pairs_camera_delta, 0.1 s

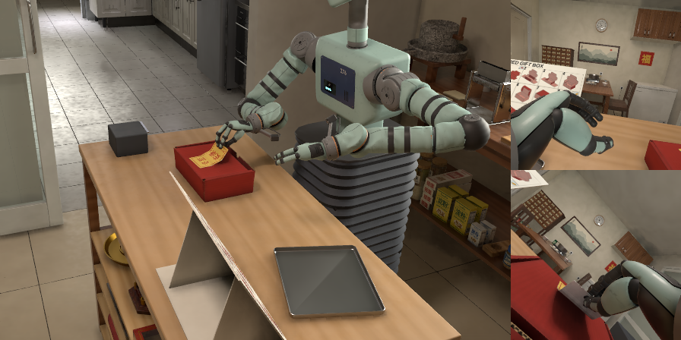R -106 -76 1807, -63 78 5, -63 -47 -62, 0, tips 13 34 104, 19 41 105, 4 43 105. L 72 -32 1549, -76 25 60, 58 -14 80, 27, tips 13 -19 105, 18 -59 105, 3 -59 105. Base. Camera 877, 5 -89 -46

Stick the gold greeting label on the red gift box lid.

R: position x=+6 y=+13 z=+11 rotation rx=+2.3 ry=+2.1 rz=-3.9 grip=+1 thumb thumb_x=+2 thumb_y=+13 thumb_z=-5 index index_x=-2 index_y=-8 index_z=-4 middle middle_x=+0 middle_y=-4 middle_z=-2 | L: position x=+0 y=+0 z=+0 grip=-1 thumb thumb_x=+0 thumb_y=+0 thumb_z=+0 index index_x=+0 index_y=+1 index_z=+0 middle middle_x=+0 middle_y=+0 middle_z=+0 | base forward=+0 left=+0 turn_left=+0.0
